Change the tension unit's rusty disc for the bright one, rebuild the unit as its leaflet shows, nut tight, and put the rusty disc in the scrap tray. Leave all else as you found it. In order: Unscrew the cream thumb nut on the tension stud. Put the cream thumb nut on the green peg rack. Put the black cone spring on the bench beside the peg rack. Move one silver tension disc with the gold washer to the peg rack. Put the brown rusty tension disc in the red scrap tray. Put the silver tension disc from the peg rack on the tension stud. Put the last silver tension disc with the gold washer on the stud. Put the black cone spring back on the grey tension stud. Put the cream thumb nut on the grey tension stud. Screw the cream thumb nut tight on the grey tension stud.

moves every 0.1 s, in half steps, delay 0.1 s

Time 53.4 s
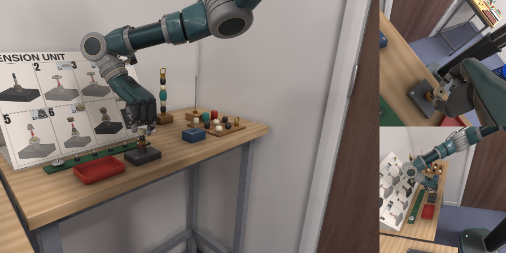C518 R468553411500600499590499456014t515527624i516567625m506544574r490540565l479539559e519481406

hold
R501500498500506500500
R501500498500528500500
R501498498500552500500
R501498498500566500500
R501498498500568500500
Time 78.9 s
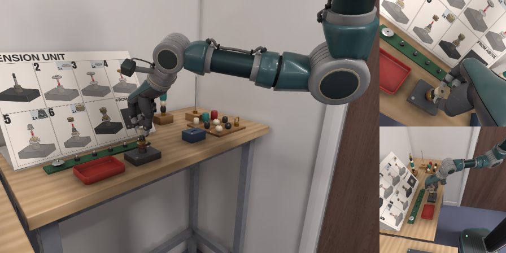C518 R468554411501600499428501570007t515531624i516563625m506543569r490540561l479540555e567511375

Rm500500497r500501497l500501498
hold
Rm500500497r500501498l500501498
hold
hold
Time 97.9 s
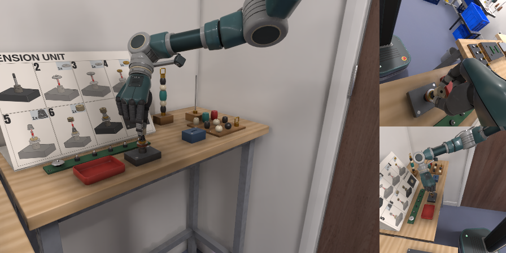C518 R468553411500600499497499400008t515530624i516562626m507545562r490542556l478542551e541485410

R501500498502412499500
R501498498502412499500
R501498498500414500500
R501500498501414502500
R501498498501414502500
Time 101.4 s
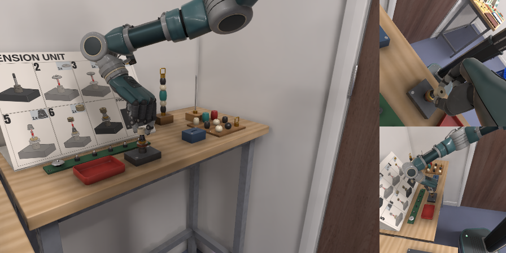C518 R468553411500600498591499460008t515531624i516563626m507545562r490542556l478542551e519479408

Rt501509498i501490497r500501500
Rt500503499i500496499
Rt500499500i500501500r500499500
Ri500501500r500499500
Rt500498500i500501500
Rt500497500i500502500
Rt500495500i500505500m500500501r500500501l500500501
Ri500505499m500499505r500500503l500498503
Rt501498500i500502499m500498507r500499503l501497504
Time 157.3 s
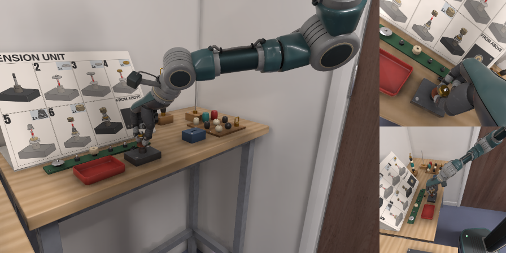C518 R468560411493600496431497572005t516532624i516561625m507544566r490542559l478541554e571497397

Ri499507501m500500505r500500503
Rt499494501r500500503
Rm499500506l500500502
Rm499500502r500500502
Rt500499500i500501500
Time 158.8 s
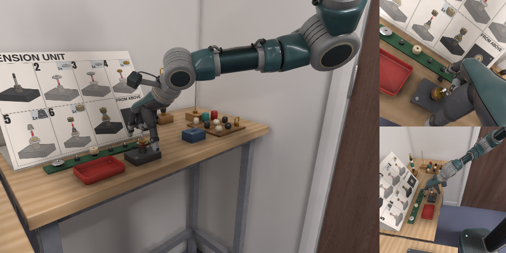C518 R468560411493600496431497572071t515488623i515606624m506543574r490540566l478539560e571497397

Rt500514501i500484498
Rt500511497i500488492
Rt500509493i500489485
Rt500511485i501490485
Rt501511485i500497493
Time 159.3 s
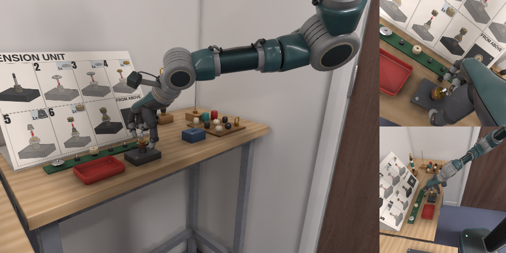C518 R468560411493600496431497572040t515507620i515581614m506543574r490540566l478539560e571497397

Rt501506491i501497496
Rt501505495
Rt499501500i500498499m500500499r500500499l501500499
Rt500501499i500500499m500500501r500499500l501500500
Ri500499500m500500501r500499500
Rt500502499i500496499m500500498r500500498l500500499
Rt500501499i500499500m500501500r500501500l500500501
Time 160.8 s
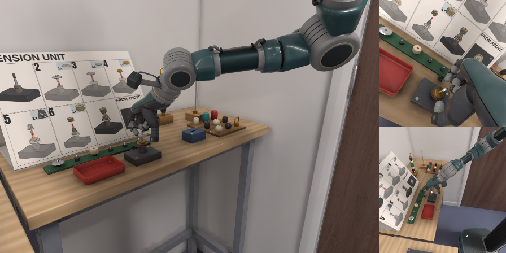C518 R469561411493600496431498572025t516519606i516574607m506544574r490540566l479539560e571497397

R499510496501500496500t500502500i500498500m500500498r500501498l501500499
R499510496501500496500t500499500i500500501m501500500r499500500l501500501
R499510496501500496500t500501500i500497500m500500499r500500499l501500500
R499508498t501500500i500501500m500500502r500500502l500500501
Rr500500501
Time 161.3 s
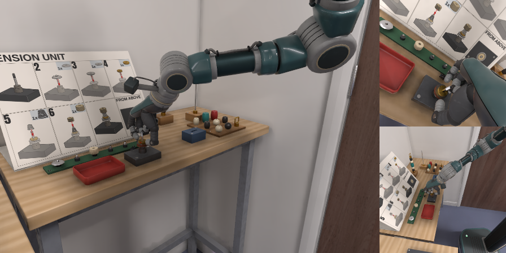C518 R469563411497600497431500572023t516520606i517572608m507544573r490540565l479539559e569498396

Ri500501500
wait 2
R501498498t500505500i500495500
hold
R503498495i500495500
R501498496t500502500i500495500
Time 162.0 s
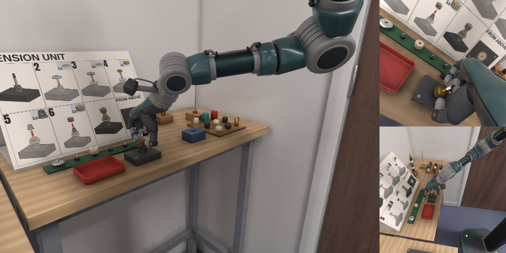C518 R469564411497600497431501572017t517524606i517569608m506544574r490540566l479539559e569498396

Ri500495500
R499498498t501502500i501495500
Rt501503500i500501500
Rt500501500i500499499
Rt500501499i501497498m500500499r500500499l500500499
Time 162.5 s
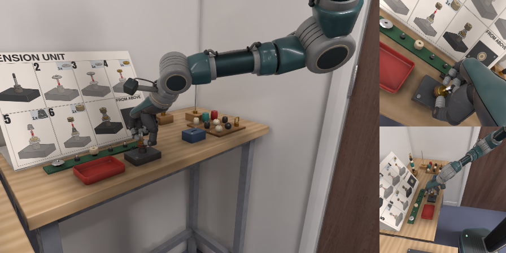C518 R469564411497600497431501572013t517527606i518565608m506544574r490540566l479539559e569498396

Ri501495498m500500497r500500497l500500497
Rt500501499
Rm500500497r500500497
Ri500496499m500500497r500500497l501501498
Rm500500497
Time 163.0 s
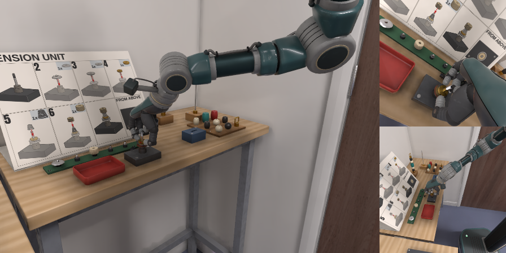C518 R469564411498600497431501572013t518527606i518565608m506544571r490540563l478539557e569498396

Rm500500497r500501498l501501498
hold
hold
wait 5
R499498496
R499496496
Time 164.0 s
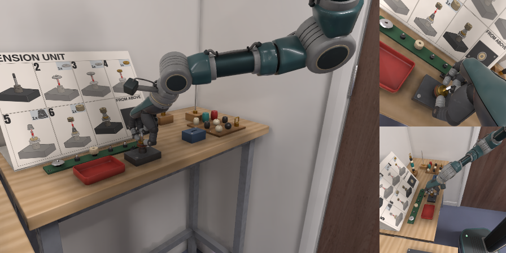C518 R469564411497600497431501572013t518527606i517566608m506544568r490541560l479540554e569498396

R499492496
R499490496
R499490498e499492511
R499490498
R501490498
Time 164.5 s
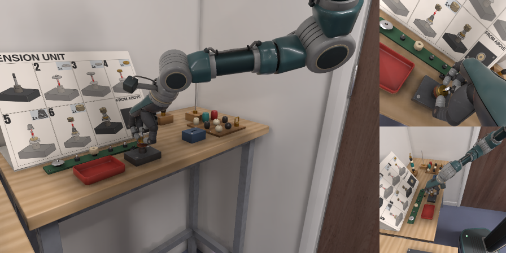C518 R468562411497600497431501572012t517527606i517566609m506544568r490541560l479540554e569497397

hold
R501496498
hold
hold
hold
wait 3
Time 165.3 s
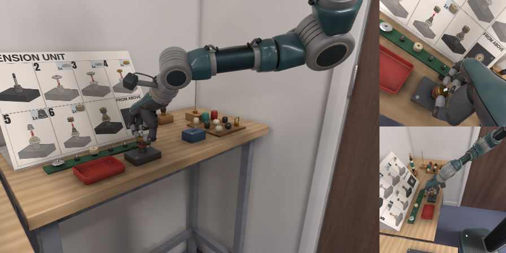C518 R469561411497600497431501572012t518527606i517565609m506544568r490541560l479540554e569497398

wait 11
Rt498501500i501495498
hold
hold
hold
hold
hold
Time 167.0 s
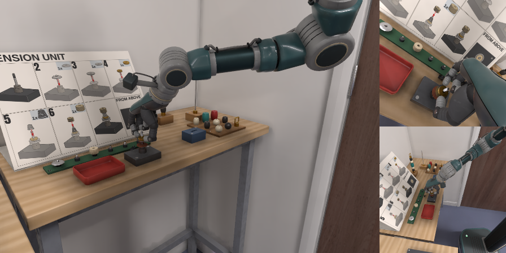C518 R468561411497600497431501572013t516527607i518565608m506544568r490541560l479540554e569497398

hold
Rt501502498
hold
hold
hold
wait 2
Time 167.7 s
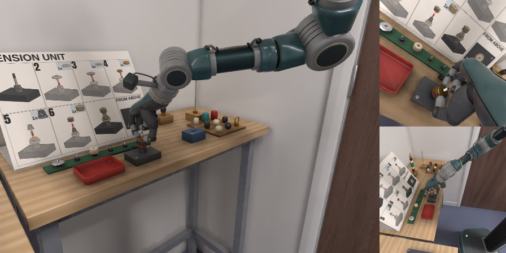C518 R469561411498600497431501572012t517527607i518565608m506544568r490541560l479540554e569497398

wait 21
R501494496
R499490498
R499488498
R500486500
R502486499
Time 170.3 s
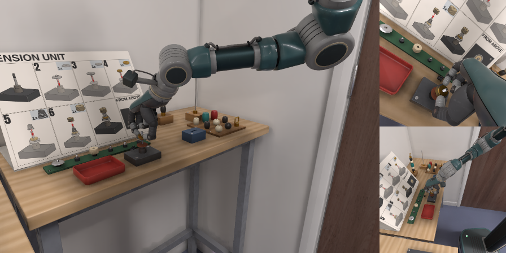C518 R468560411497600497431501572012t518527607i518565609m506544568r490541560l479540554e569496398

R501484498
R501484498
R501482498
R501484498
R501482496
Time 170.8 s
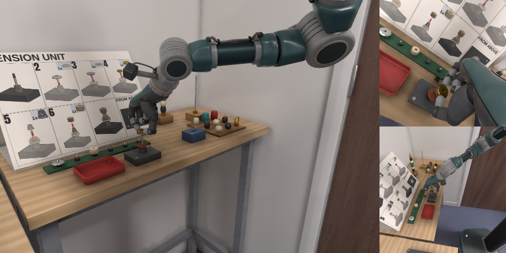C518 R469556411497600497431501572012t518527607i518565609m506544568r490541560l479540554e570495399

R499480496
R498480499
R490482503
R483486505
R473496508
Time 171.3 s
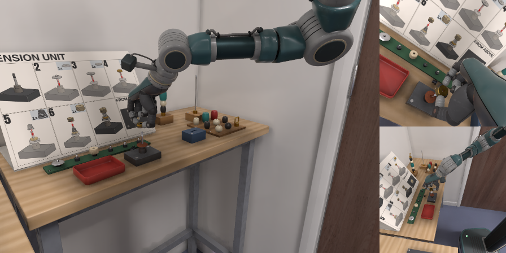C518 R467552412497600497431500572012t518527607i518565609m506544568r490541560l479540554e570494400

R467508509
R462514513
R460516513
R458514512500500500500
R458512512
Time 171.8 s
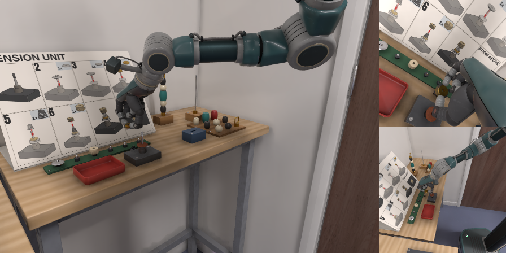C518 R459554415498600497431501572012t518527607i518565609m506544568r490541560l479540554e561497399

R458512514
R458512514
R461516511
R465520510
R474526505
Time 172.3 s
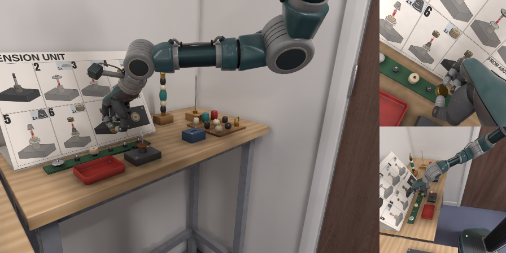C518 R448558419498600496431501572012t518527607i518565609m506544568r490541560l479540554e550499398

R482528503e476502496
R492528500
R498526501
R501524498
R501520496
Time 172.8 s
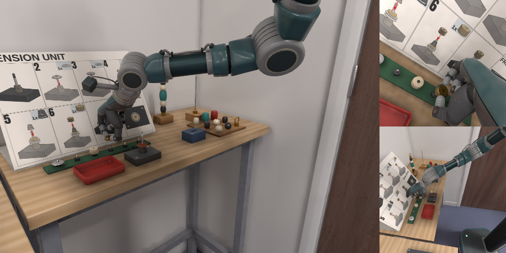C518 R445565420498600496431501572012t518527607i518565609m506544568r490541560l479540554e545500396

R498512494
R501508496
hold
hold
R499498496
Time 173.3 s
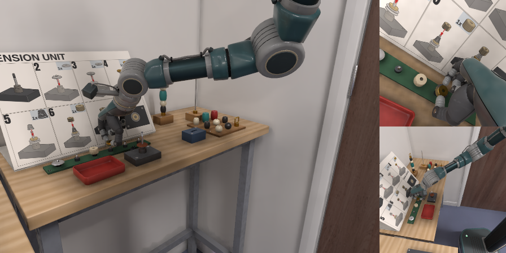C518 R445568420498600496431501572012t518527607i518565609m506544568r490541560l479540554e544501395

hold
hold
R499500498
R499502498
R499504498
R499506498
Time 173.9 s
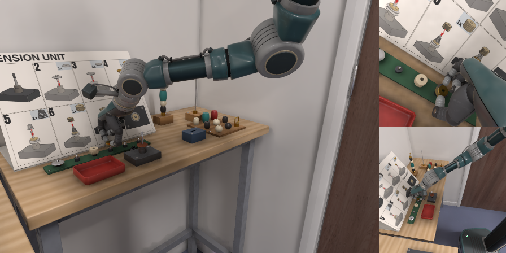C518 R444568420498600496431501572012t518527607i518565609m506544568r490541560l479540554e544501395

R500506500
R500504500
R502504499
R499504498
R499504498
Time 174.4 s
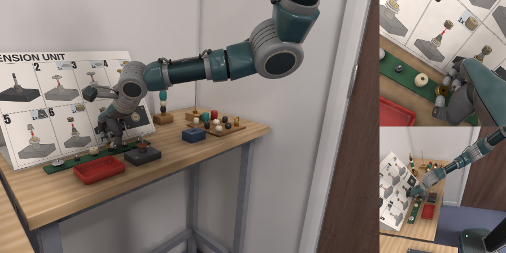C518 R444570420498600497431501572012t518527607i518565609m506544568r490541560l479540554e543501394

R499502498
hold
hold
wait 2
Rt499501499i500498499
R501500498t500499500i500499500
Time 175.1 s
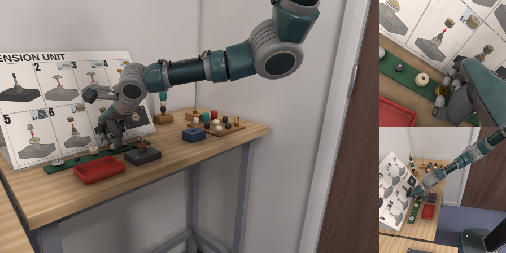C518 R444571420498600497431501572012t518527607i518565609m506544568r490541560l479540554e543501394

Ri500501500
Rt500498500i500502500
Rt500497500i500504500
Rt499493501i499508500m500500503r500500502l500500502
Rt499496500i499506499m500500505r500499504l500498503
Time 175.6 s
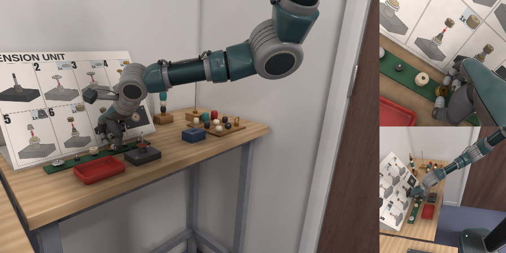C518 R444571420498600497431501572015t518525607i517567609m506544568r490541560l479540554e543501394

R501498498m500500505r500499505
Rm500500504r500499503l500499503
Rr500500502
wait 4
Rl500500501
hold
hold
R501494496
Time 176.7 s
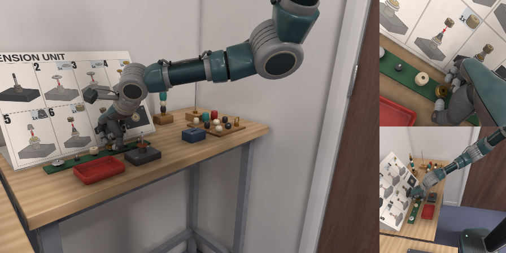C518 R445571420498600497431501572022t517521607i517573608m506544574r490540566l478539560e543501394

R501488496
R501482496
R501478496
R499472498
R499466498
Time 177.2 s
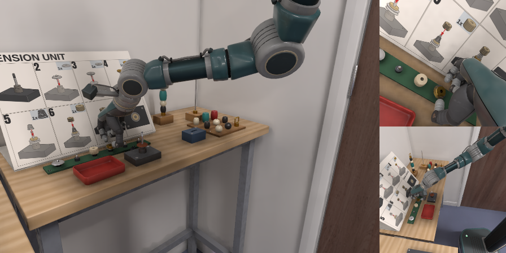C518 R445568419498600497431501572022t517521607i517573608m506544574r490540566l478539560e544501395

R500458500
R503454497
R512452492
R525456487
R545466481e544488517
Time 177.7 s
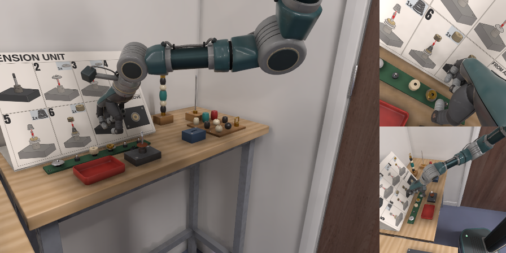C518 R445558419497600497431501572022t517521607i517573608m506544574r490540566l478539560e547499397

R556478476
R563488474
R563490474
R563492474
R560496475
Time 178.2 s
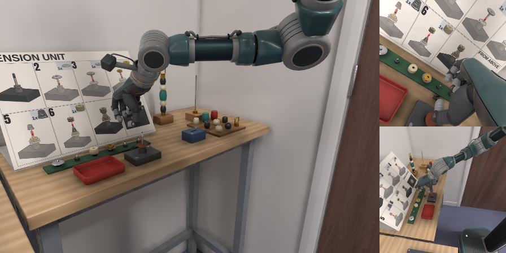C518 R459552415497600497431501572022t517521607i517573608m506544574r490540566l478539560e561497400

R543512484
R524530489
R509540493
R502540493
R501534496e496504495
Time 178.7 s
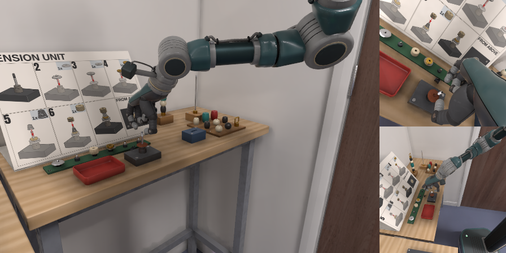C518 R468557411498600496431501572022t517521607i517573608m506544574r490540566l478539560e569496398

R503528495
R501522498
R503518497
R501514498
R501510498
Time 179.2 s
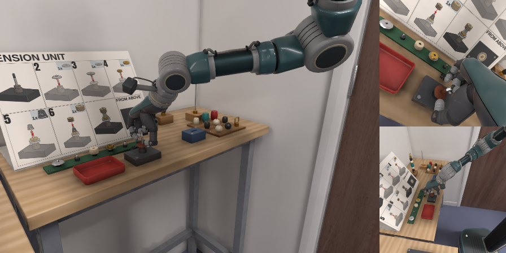C518 R468564411498600496431501572022t517521607i517573608m506544574r490540566l478539560e568498397

hold
hold
hold
R502500499t500503500i500497500
Rt501505500i501495500
R502500499
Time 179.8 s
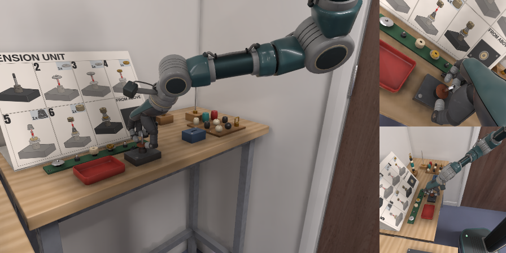C518 R468565411498600496431501572022t517521607i517572608m506544574r490540566l478539560e568498396

Ri500495500
Ri500495500
Rt500502499i501495500
Rt500502500i501495500
Rt500503500i500498500
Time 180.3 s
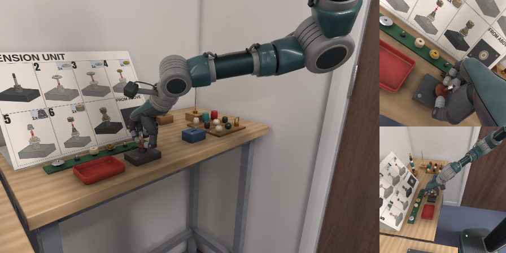C518 R469566411498600497431501572013t518526607i518565608m506544574r490540566l478539560e568498396

Rt500500499
Rt500502498i500497498m500500497r500500498l501501498
Rr500500497
Rt500503499i501496498m500500497l501500497
Rm500500497r500500497l500500498
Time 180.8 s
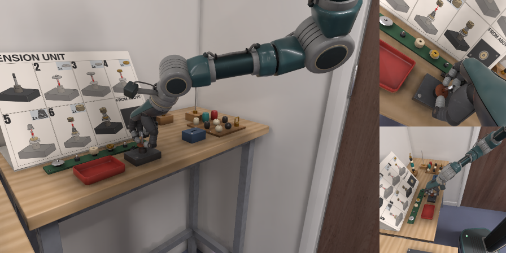C518 R469566411498600497431501572012t518527606i518564608m506544572r490540564l479540558e568498396

hold
Rm500500497r500501498l500501498
hold
hold
R501498498
R501496498
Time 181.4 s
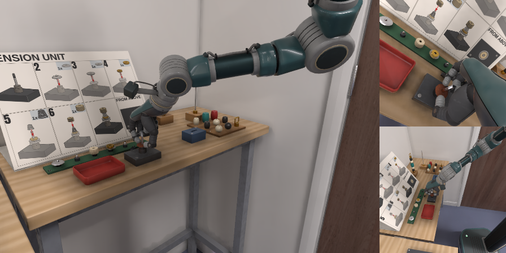C518 R469566411498600497431501572011t518528607i518564608m506544568r490541561l479540555e568498396

R501494498
R501490498r500501499l500500499
R499486498
R499484498
R499484498
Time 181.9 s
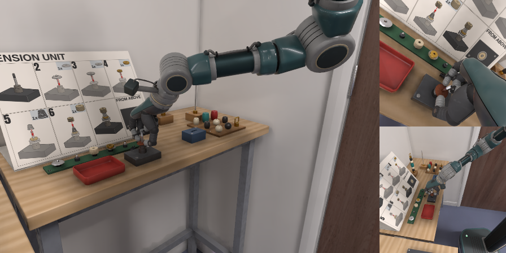C518 R469564411498600497431501572011t518528607i518564608m506544568r490542560l479540554e569497397

R501484498
R501484498
R499486498
R499488498
R499490498
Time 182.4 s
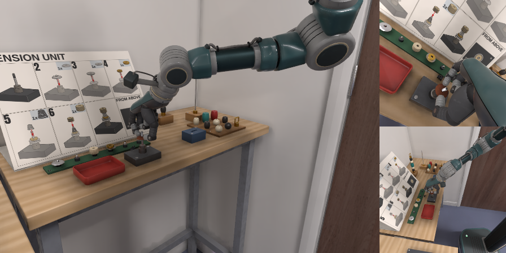C518 R469560412498600497431501572011t518528607i518564608m506544568r490542560l478540554e569496398

hold
hold
hold
R499494496
R499490496
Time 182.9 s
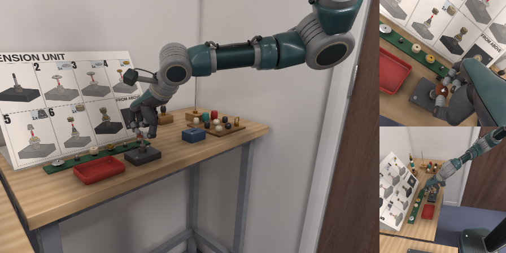C518 R469559412498600497431501572011t518528607i518564608m506544568r490542560l478540554e569496398

R501484496
R501482496
R501482498
R501482498
R499476496
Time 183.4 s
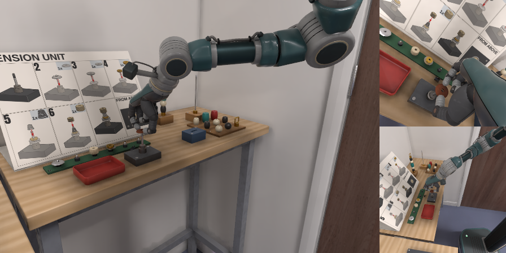C518 R469556411498600497431501572011t518528607i518564608m506544568r490542560l478540554e570495399

R496474493
R489478489
R480484481
R471496471
R469506465
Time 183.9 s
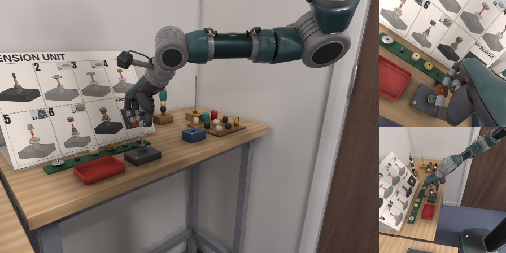C518 R466551409498600497431501572011t518528607i518564608m506544568r490542560l478540554e568495399

R466510462e465520487
R462510461
R459510457
R459512457
R459512457
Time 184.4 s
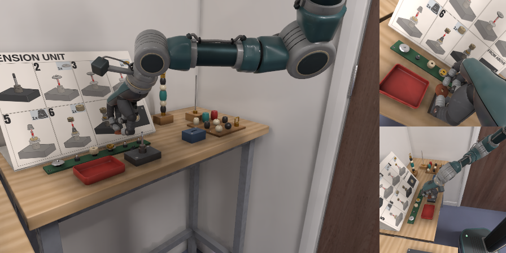C518 R457553400498600496431501572011t518528607i518564608m506544568r490542560l478540554e559501395

R462516461
R465522464
R471530471
R480536481
R490538488
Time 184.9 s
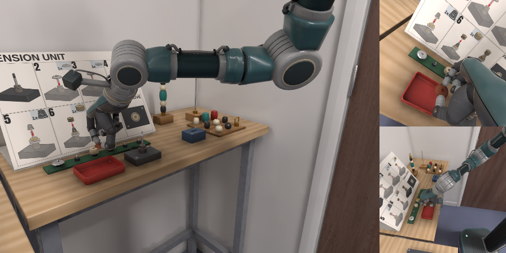C518 R448559392498600497431501572011t518528607i518564608m506544568r490542560l478540554e550506388

R496536495e494502493
R499532498
R500526500
R501522496
R501516496
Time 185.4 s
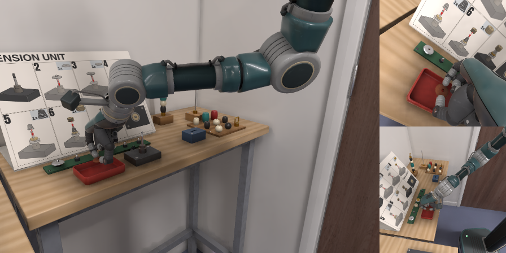C518 R447568391498600497431501572011t518528607i518564608m506544568r490542560l478540554e548507386

R499510496
R499504498
hold
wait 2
R501502498t500501499i500497499
R501504498i500499500
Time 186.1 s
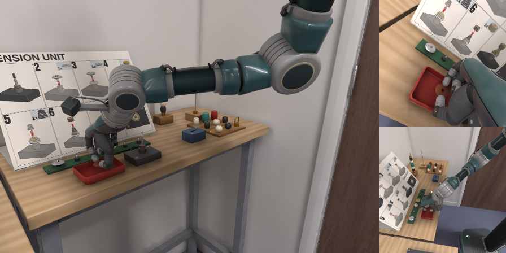C518 R447570391498600496431501572011t518528607i518564608m506544568r490542560l478540554e548508385

Rt500499500i500501500
R499500496t500498500
R499500496t500497501i500502500
Rt500497500i500503500
Rt499494500i499507500m500500502r500500502l500500502
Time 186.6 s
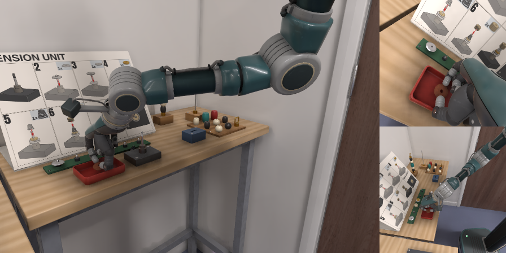C518 R447570391498600497431501572013t518526607i518565608m506544568r490542560l478540554e547508384

Ri499507500m500500504
Rt499497500m500500505
Rm500500504r500500502l500500502
Rm500500503
R499496498r500500502l500500502
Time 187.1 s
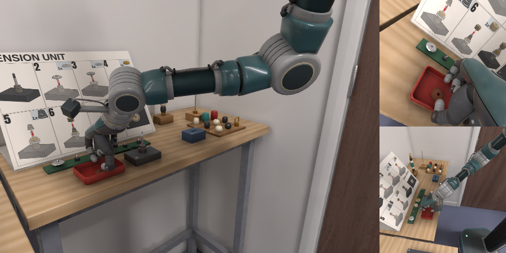C518 R447570391498600497431501572023t517521607i517573608m506543572r490542562l478540556e547508384

R499492498
R499486496r500499502
R501480496r500498502l501499502
R498474499
R490472503
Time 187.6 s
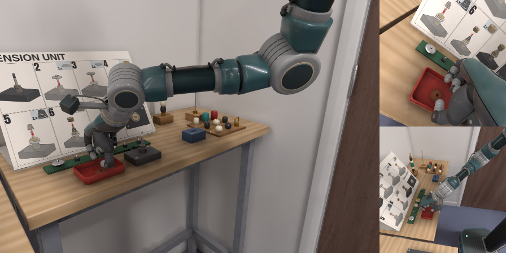C518 R447568390498600497431501572023t517521607i517573608m506543574r490541565l478540559e547508385

R476478505
R460486505
R448494506
R440496508e440492500
R438500509
